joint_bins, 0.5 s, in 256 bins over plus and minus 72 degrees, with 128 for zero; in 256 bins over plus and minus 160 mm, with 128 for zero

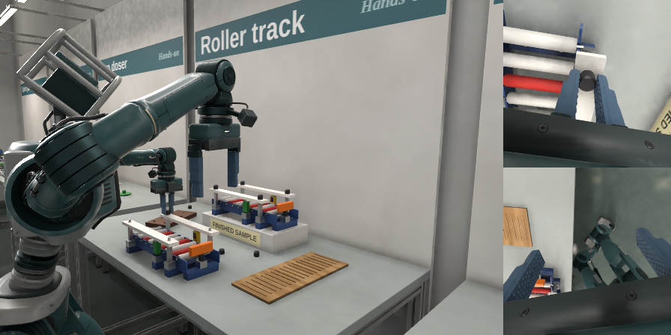R joints 142 69 -108 104 -64 115 -95, 358 -361 341, 0 0 -100, -73 -68 0, 110. L joints 71 83 -66 132 -88 95 -21, 320 326 127, 1 0 -100, 93 36 1, 19. Torso joints 401. Base. Camera 206 -1051 468, 31 94 -13, 95 -31 1

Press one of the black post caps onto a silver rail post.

128 128 128 128 128 128 128 255 128 127 128 128 128 129 129 1 128 128 128 128
